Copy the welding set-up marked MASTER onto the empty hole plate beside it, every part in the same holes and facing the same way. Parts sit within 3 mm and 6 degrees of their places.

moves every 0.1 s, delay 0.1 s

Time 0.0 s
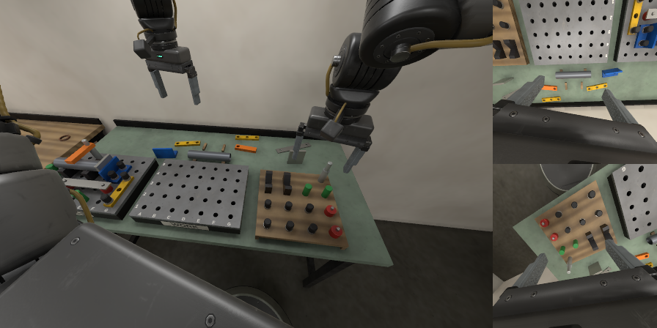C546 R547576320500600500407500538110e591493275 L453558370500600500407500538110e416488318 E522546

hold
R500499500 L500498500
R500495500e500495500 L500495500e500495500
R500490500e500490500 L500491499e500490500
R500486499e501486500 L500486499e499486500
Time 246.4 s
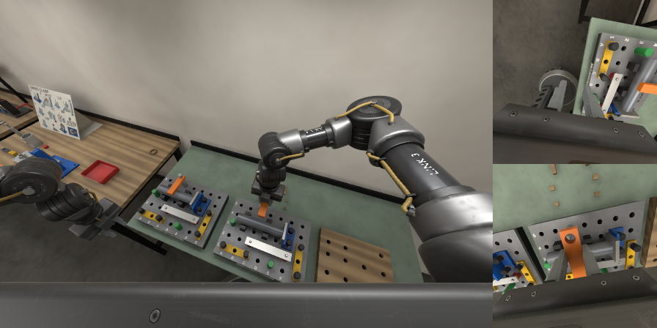C551 R520658323501600500594500465028e576563329 L390652296500600500543500590032e346558263 E500551

R489513494
R496513498
R500508500
hold
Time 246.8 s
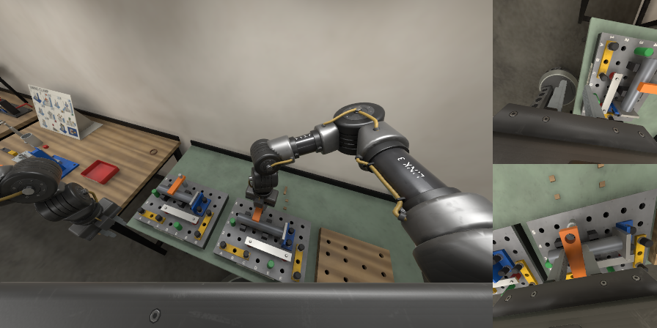C551 R516663321501600500594499465028e570568328 L390652296500600500543500590032e346558263 E500551

hold
R500499499
hold
hold
hold
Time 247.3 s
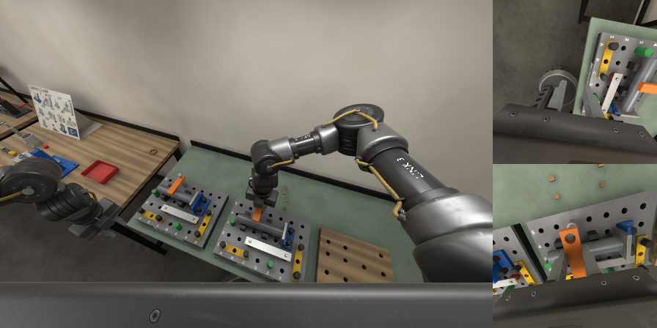C551 R516664321501600500594499465028e570568328 L390651296500600500543500590032e346558263 E500551

hold
R501500499500500501500
R501502499
R501504500
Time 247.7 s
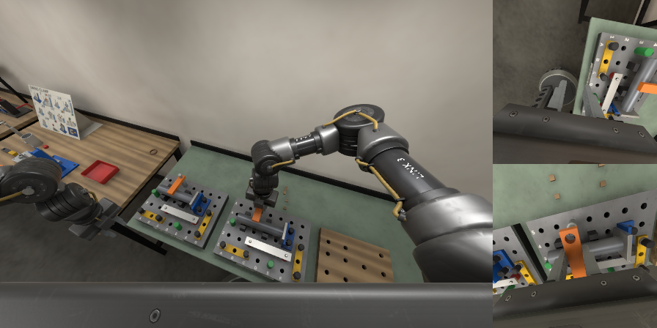C551 R516664321500600500594500465028e570569328 L390651296500600500543500590032e346558263 E500551

R500504500
R500504500
R500504500
R500504499
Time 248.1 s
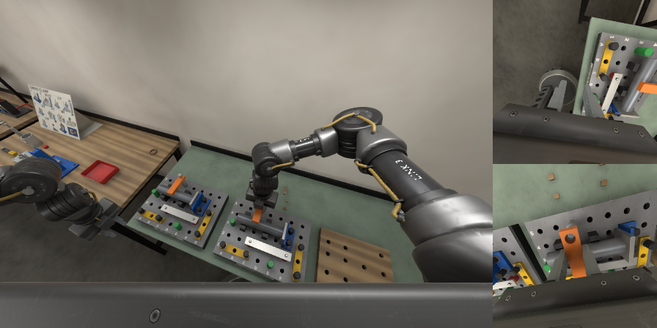C551 R516667321500600500594500465028e570570328 L390651296500600500543500590032e346558263 E500551

R500504499
R500505500
R500505500
R500504499
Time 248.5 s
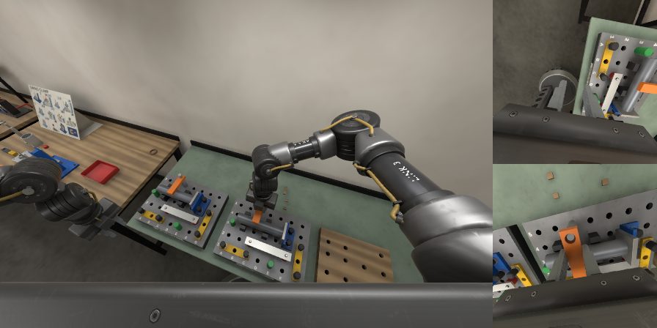C551 R516669321500600500594500465028e570572328 L390651296500600500543500590032e346558263 E500551

R500504499
R500504500
R500504500
R500504499
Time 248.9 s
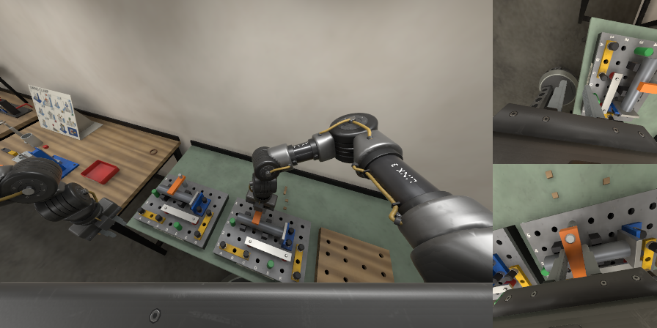C551 R516671321500600500594500465028e570574327 L390651296500600500543500590032e346558263 E500551

R500505499
R500505500
R500504500
R500504499
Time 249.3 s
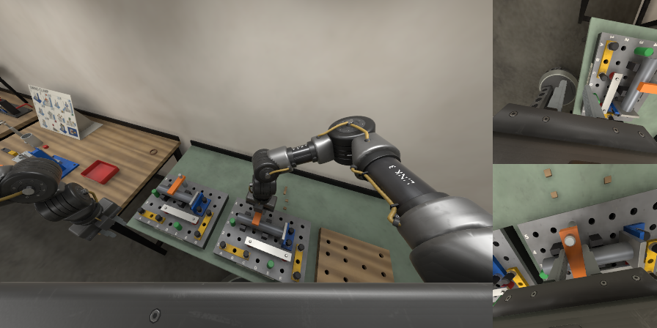C551 R516674321500600500594500465028e570576327 L390651296500600500543500590032e346558263 E500551

R500504499
R500504500
R500504500
R500503499
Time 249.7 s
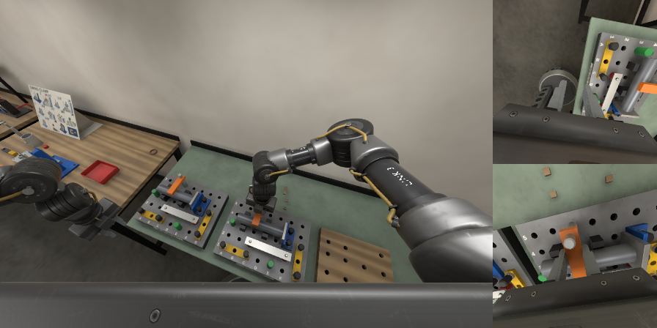C551 R516676321500600500594500465028e569577326 L390651296500600500543500590032e346558263 E500551

R500499500
hold
R500499500
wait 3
R500500499500500500515
R500500499500500500510
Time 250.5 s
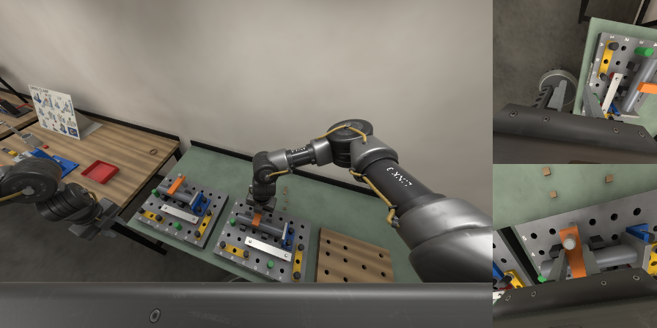C551 R516676321500600500594500465028e569578326 L390651296500600500543500590032e346558263 E500551

hold
hold
hold
hold
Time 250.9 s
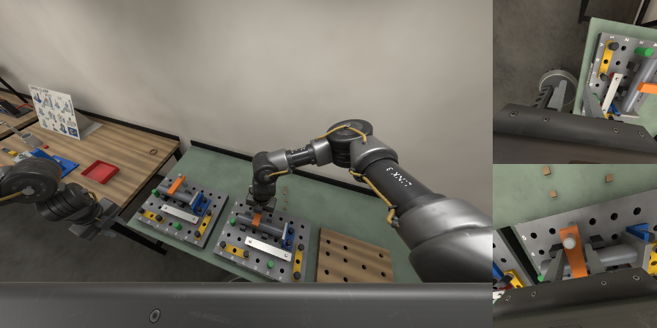C551 R516676321500600500594500465038e569578326 L390651296500600500543500590032e346558263 E500551

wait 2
R500499500
R500494500
R500487500
R503478500
R506470499
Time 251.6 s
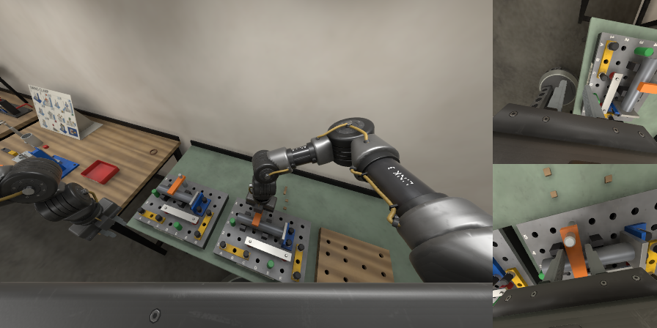C551 R516674321500600500594500465038e570576327 L390652296500600500543500590032e346558263 E500551

R519469495500501500500
R534473491500503500500
R548481488500508500500
R556488485499512500500e554488491
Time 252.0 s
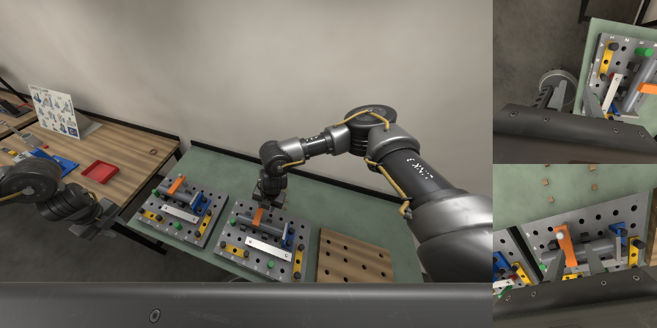C551 R524661319500600501593501463038e579567328 L390652296500600500543500590032e346558263 E500551

R560493484499515500500
R560495484499516500500
R559495484499516500500
R559495484500516499500
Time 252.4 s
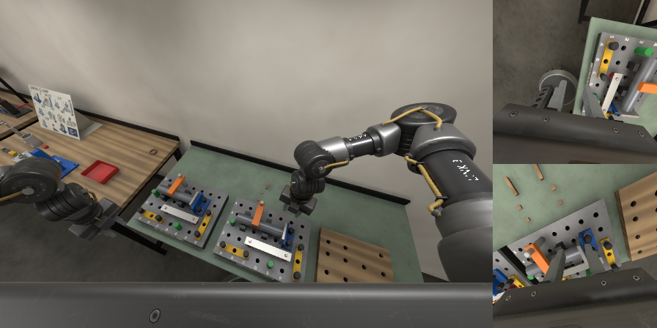C551 R548657312499600500583501444038e603564321 L390651296500600500543500590032e345558263 E500551

R559495484500516499500
R559495484500516500500e558492456
R560496484499516500500e557488450
R560496484499516500500e553490443
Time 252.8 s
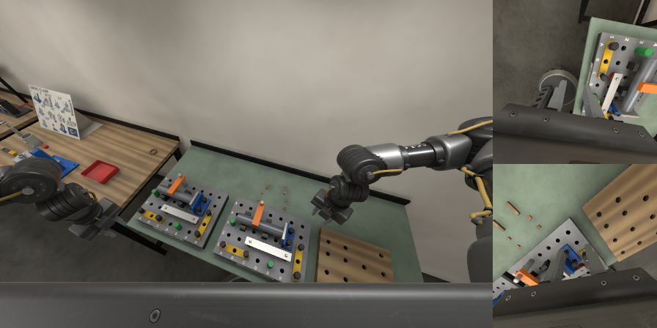C551 R574655305499600500567501426038e630561305 L390651296500600500543500590032e346558263 E500551

R559495484500515500500
R557495484500513499500
R551495486500510499500
R544496489500508500500
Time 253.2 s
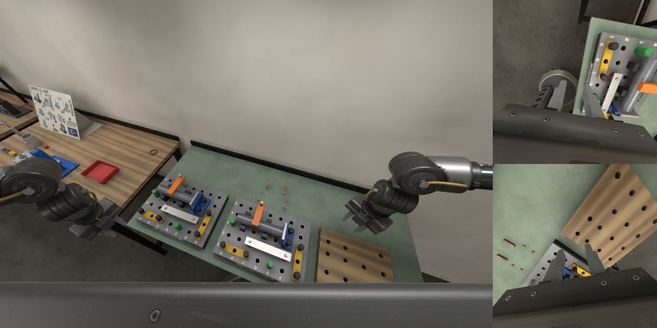C551 R599654298499600500550500413038e650558279 L390652296500600500543500590032e345558263 E500551

R531498492500505500500
R520499495500503499500
R510499498
hold
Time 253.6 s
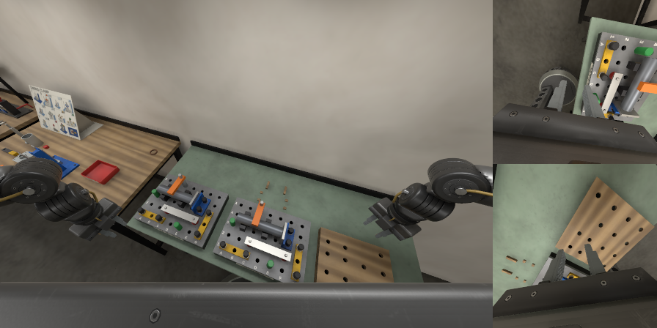C551 R613652295499600500542500409038e657557262 L390652296500600500543500590032e345558263 E500551

hold
hold
hold
hold
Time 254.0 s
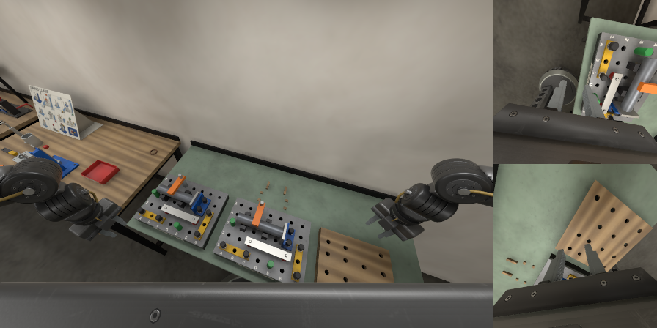C551 R615652294500600500542500409038e658557261 L390652296500600500543500590032e346558263 E500551

hold
hold
hold
hold
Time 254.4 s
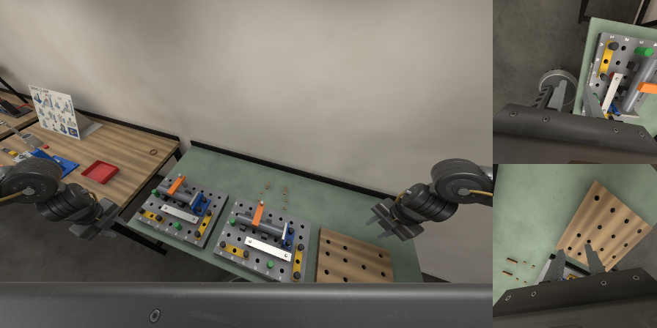C551 R614652294500600500542500409038e658557261 L390652296500600500543500590032e346558263 E500551

hold
hold
hold
hold
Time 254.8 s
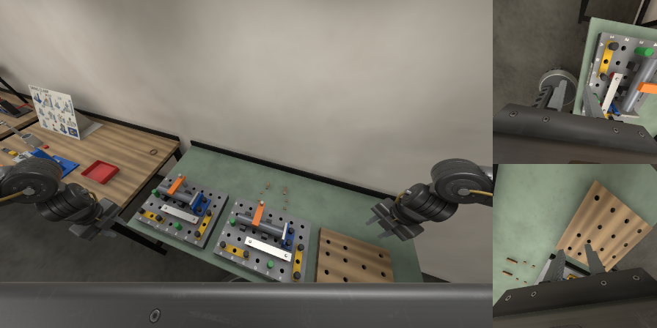C551 R614652294500600500542500409038e658557261 L390652296500600500543500590032e346558263 E500551

done
